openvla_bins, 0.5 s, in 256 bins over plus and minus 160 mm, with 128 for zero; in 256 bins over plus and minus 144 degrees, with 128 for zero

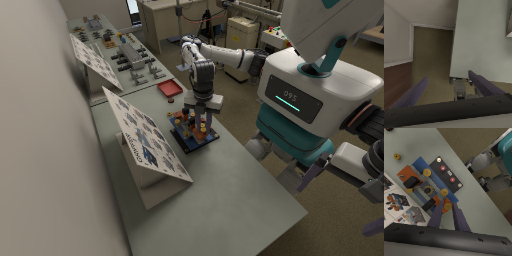R 46 5 735, 5 68 73, 94 21 -26, 28. L 324 180 418, 5 68 73, -70 -50 51, 128. Base. Camera 651, -5 -68 -73

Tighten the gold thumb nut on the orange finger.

128 128 128 128 132 132 1 128 128 128 128 128 128 255 128 128 128
